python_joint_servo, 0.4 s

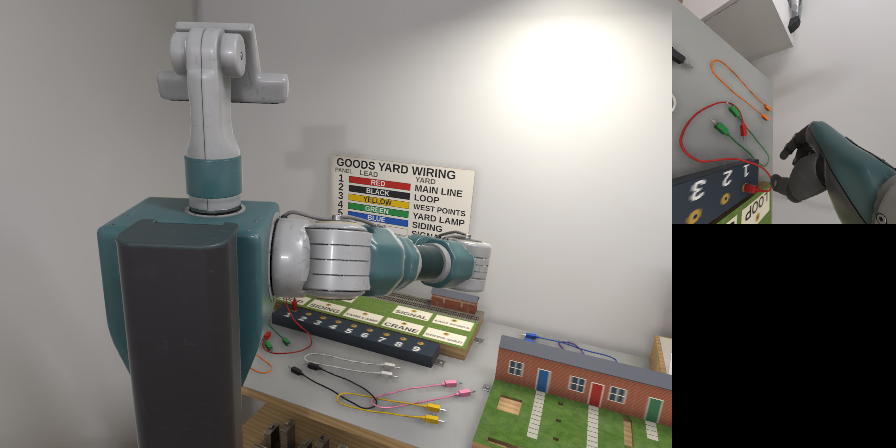R joints 69 45 -80 92 111 -44 -97, 580 -35 122, 52 27 -81, -42 91 4, 13, tips 15 27 125, 15 67 125, 6 43 74, -10 40 66, -21 39 60. Torso joints 728. Camera -616 -199 675, 95 4 -30, 5 -100 2
arm.servo_j([1.199, 0.791, -1.402, 1.609, 1.938, -0.768, -1.693])
arm.gripper.move(0.013)
arm.move_thumb(0.015, 0.027, 0.125)
arm.move_index(0.015, 0.067, 0.125)
arm.move_middle(0.006, 0.043, 0.074)
arm.move_ring(-0.010, 0.040, 0.066)
arm.move_little(-0.021, 0.039, 0.060)
torso.move(0.728)

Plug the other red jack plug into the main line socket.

arm.servo_j([1.336, 0.733, -1.618, 1.792, 1.355, -0.628, -0.669])
arm.move_middle(0.006, 0.044, 0.073)
arm.move_ring(-0.010, 0.040, 0.065)
arm.move_little(-0.021, 0.040, 0.059)
